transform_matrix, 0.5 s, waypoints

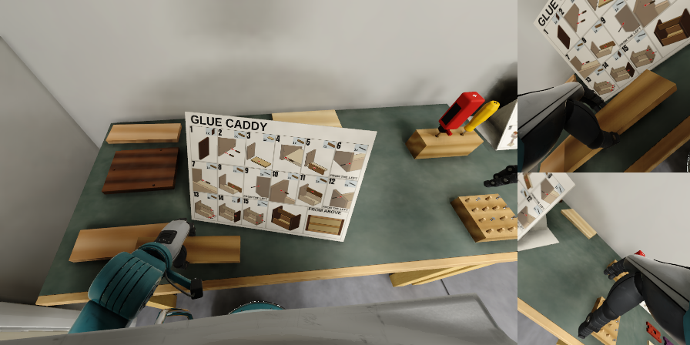R 271 -506 1014, 0 0 -100, 100 0 0, 96, tips 15 -12 123, 21 106 124, 4 106 125. L 294 148 864, 0 0 -100, -100 6 0, 54, tips 14 -15 124, 21 -84 126, 4 -85 125. Base. Head -5 55. Camera 123 -6 1403, 57 -5 -82, -9 -100 0
right matrix: 0.000 1.000 0.001 0.271 1.000 0.000 -0.001 -0.506 -0.001 0.001 -1.000 1.014; gripper: 0.096; thumb: 0.015 -0.012 0.123; index: 0.021 0.106 0.124; middle: 0.004 0.106 0.125
left matrix: -0.063 -0.998 -0.004 0.294 -0.998 0.063 0.003 0.148 -0.002 0.004 -1.000 0.864; gripper: 0.054; thumb: 0.014 -0.015 0.124; index: 0.021 -0.084 0.126; middle: 0.004 -0.085 0.125
base: 0.000 0.000 0.000
head: -0.086 0.959

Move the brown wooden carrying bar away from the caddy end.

right matrix: 0.000 1.000 0.000 0.271 1.000 0.000 0.001 -0.506 0.001 0.000 -1.000 1.014
left matrix: -0.087 -0.996 -0.004 0.290 -0.996 0.087 0.000 0.074 0.000 0.004 -1.000 0.842; gripper: 0.039; thumb: 0.016 -0.048 0.116; index: 0.020 -0.061 0.123; middle: 0.004 -0.072 0.123
head: -0.084 0.959
